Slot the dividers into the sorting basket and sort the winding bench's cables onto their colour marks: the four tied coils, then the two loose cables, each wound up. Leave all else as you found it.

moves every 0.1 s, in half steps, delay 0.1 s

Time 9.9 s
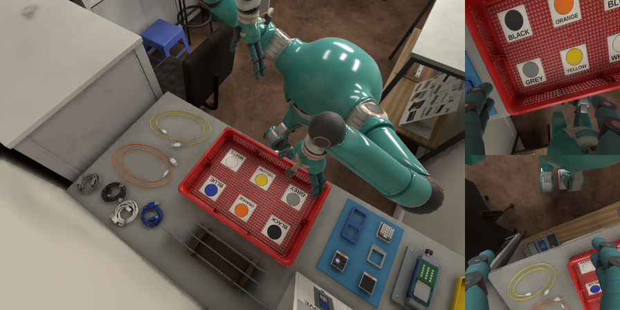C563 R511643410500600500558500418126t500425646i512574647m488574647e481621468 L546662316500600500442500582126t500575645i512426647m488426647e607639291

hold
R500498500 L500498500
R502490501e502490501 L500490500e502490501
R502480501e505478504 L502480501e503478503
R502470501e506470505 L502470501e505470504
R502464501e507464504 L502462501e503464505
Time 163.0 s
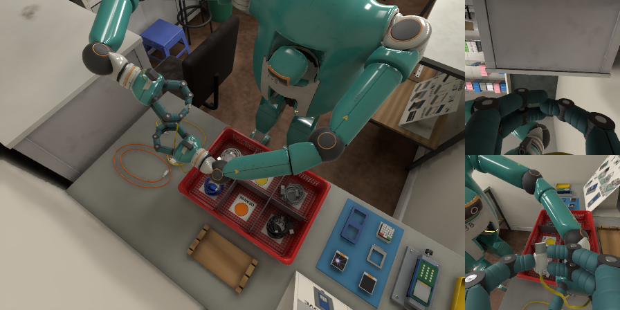C563 R471632353583551479469512406012t500483629i512513631m488513630e432596439 L441654351419486556443500418000t500505631i512498632m488498632e559639326

R528596613557462514500e500536492 Lt500481483i500517487m500517487
R507578592552468530500t500504498i500497498 Lt500483485
R484560572545472545500i500497498m500496498 Lt500485488i500514490m500514490
R460554559541474555500i500496498m500496499e507466467 Lt500488491i500511492
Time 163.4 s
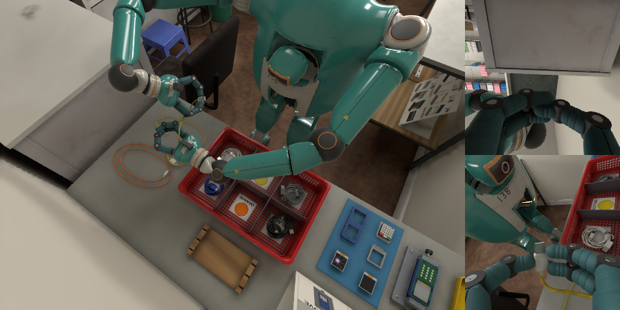C563 R474653378571565525487548413012t500484629i512512631m488513630e432604438 L441654351419486556443499418000t500499625i512504627m488504628e559638326

R442544549535476561500e509462466 Lm500511492
R426532539531478562500e509470466
R411524529525478562500e510478468
R400514515520478562500e510488468
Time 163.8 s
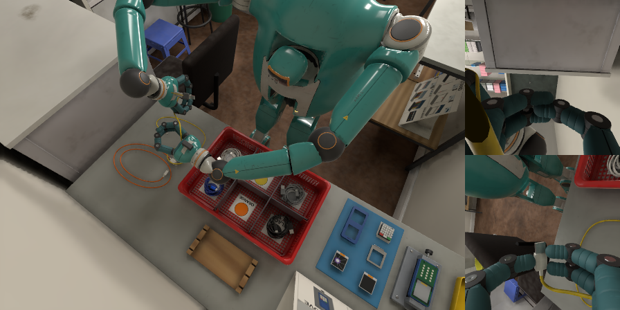C563 R457661388532580551476559423011t500484629i512511630m488512631e433598431 L441654351419486556443500418000t500499625i512504628m488504628e559639326

R391500498511480562500
R387490480501480564500
R387478463490482564500
R393474443477482559500
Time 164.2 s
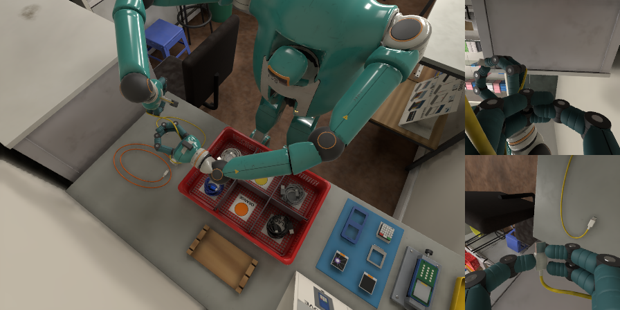C563 R435660386491583555463549421011t500484629i512511630m488512631e435596427 L441654351419486556443500418000t500499625i512504628m488504628e559639327

R401474426467480552500
R411474411459480547500e504480496
R427480398449480537500e503486500
R444486387441480528500e500498503
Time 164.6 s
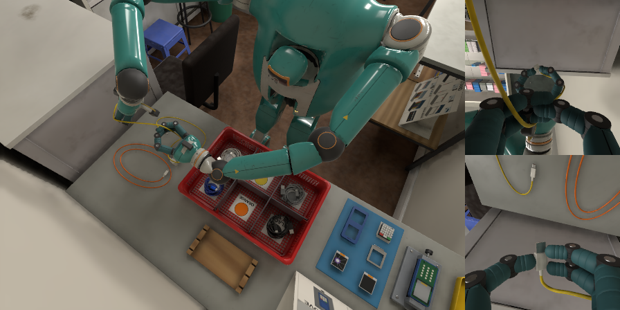C563 R414654369454583531462513408011t500484629i512511630m488512631e436591424 L441654351419486556443500418000t500499625i512504628m488504628e559638326

R462490377436480518500e497508506
R481500370434478507500e494520503
R500500367431478495500e493526507
R519494374429476486500
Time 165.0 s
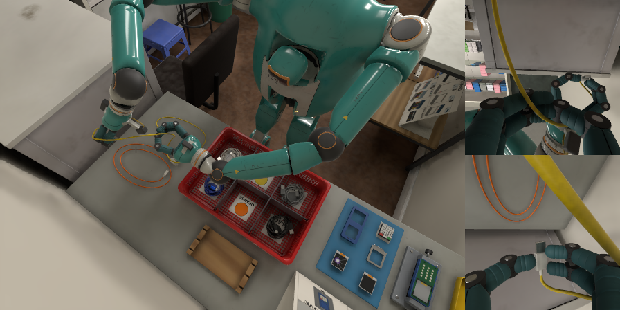C563 R407653341444582485476467409011t500484629i512511630m488512631e436593424 L441654351419486556443500418000t500499625i512504628m488504628e559639326

R534490387432474474500
R543486404438474466500
R551476421444474457500
R561468442452474452500
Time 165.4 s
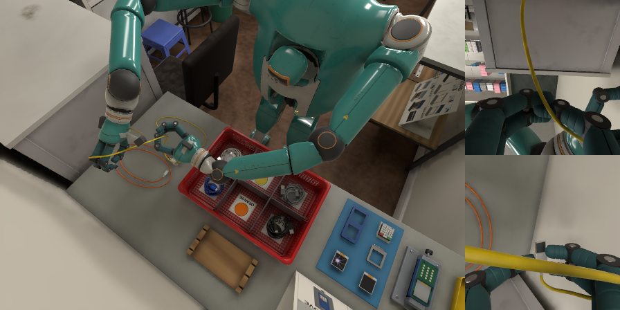C563 R416650316470572437478431431010t500484629i512511630m488512631e434601427 L441654351419486556443500418000t500499625i512504628m488504628e559638326

R567462462461474446500
R575458482469472440500
R579454503480472438500
R581452522489470438500
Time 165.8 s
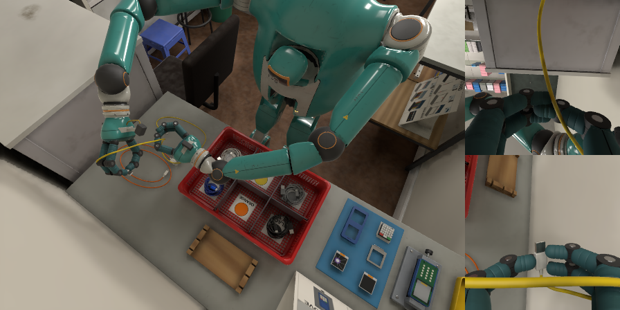C563 R430642311506562421463428441010t500484629i512511630m488511630e433606430 L441654351419486556443500418000t500499625i512504628m488504628e559638326

R582450543499468439500
R580454564507468439500e496518524
R578458575517468443500e496508524
R572468575523470452500e497504517
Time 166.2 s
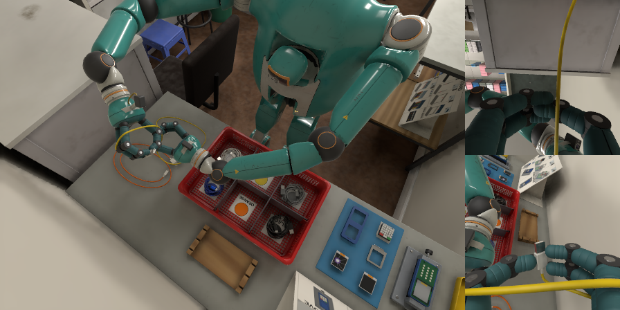C563 R448633321547552429450449430010t500485629i512511631m488511630e432611436 L441654351419486556443499418000t500499625i512504628m488504628e559638326

R565482568524472462500e497504511
R549484558521478470500e499500510
R532492541517486480500
R514496520507492490500
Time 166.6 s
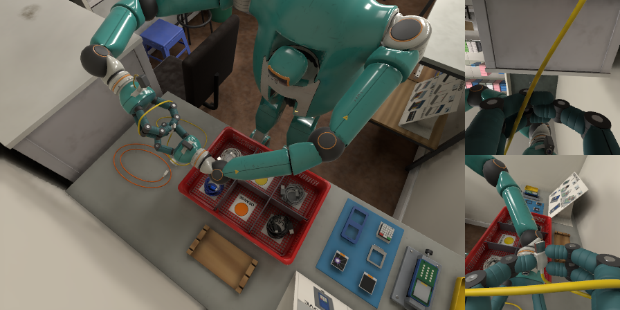C563 R461629335570547447454474415010t500485628i512511631m488511631e431612439 L441654351419486556443500418000t500499625i512504628m488504628e559638326

hold
R500500500
hold
hold
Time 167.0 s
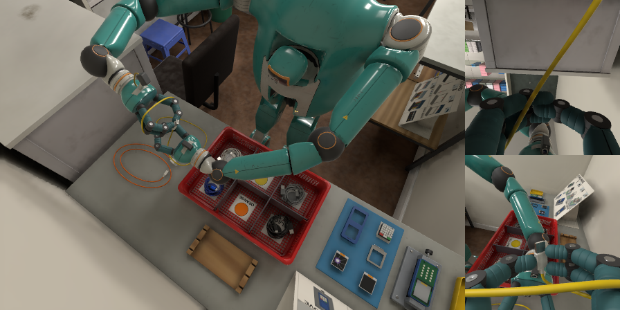C563 R462629337573547450455477414010t500485628i512511631m488511631e431612439 L441654351419486556443500418000t500499625i512504628m488504628e559638326

hold
R500498497
hold
hold
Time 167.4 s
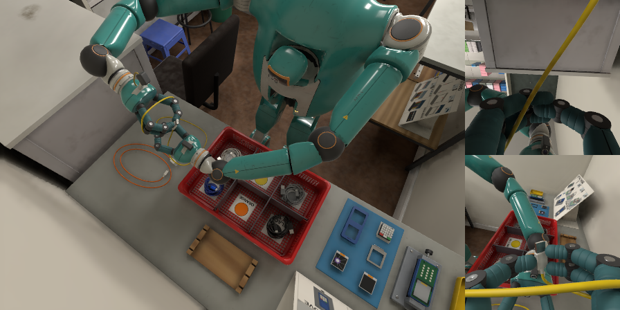C563 R462629336573546450455477414009t500485628i512511631m488511631e432612439 L441654351419486556443500418000t500499625i512504628m488504628e559638326

hold
hold
hold
hold
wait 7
